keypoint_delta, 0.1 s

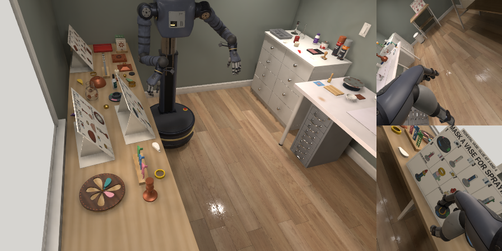R -164 988 1480, 0 100 0, -61 0 -80, 37, tips 15 21 125, 24 73 125, 7 72 125, -10 40 66, -21 39 60. L 405 918 1767, 0 100 0, -30 0 96, 96, tips 15 12 123, 21 -106 124, 4 -106 125, -13 -107 122, -28 -104 102. Base. Camera 1890, 5 65 76, 100 -7 0

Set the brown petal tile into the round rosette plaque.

R500500500503500503497501496t500500500i500500500m500500500r500501499l500500499 L500500500 B449500501
